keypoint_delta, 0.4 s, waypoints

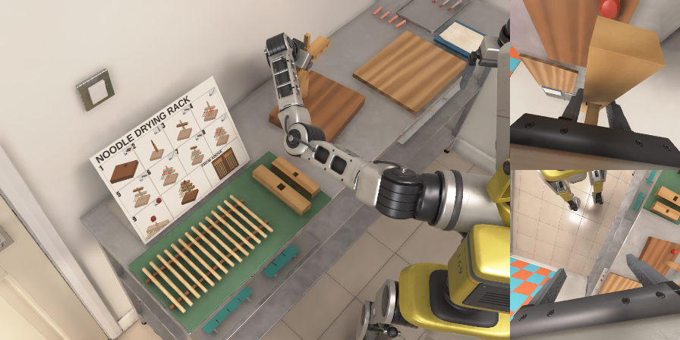R 546 809 829, 0 100 0, -99 0 17, 110. L 151 1048 1182, 40 74 55, -81 0 59, 40. Base. Camera 1253, 0 81 59, 100 0 0

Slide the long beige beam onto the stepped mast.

R500500500 L500502499509500494492500506 B500500500
